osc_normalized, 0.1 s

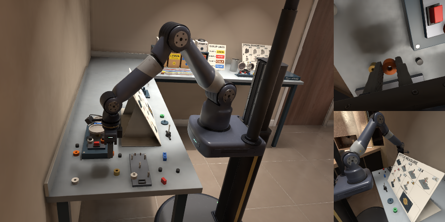R 554 140 71, 0 0 -100, 0 -100 0, 25. Base. Camera 554 989 676, -22 -88 -43, -98 19 11

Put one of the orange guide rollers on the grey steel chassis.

[-0.101, 0.059, 0.003, 0.000, 0.000, 0.000, 0.73, 0.000, 0.000, 0.000]
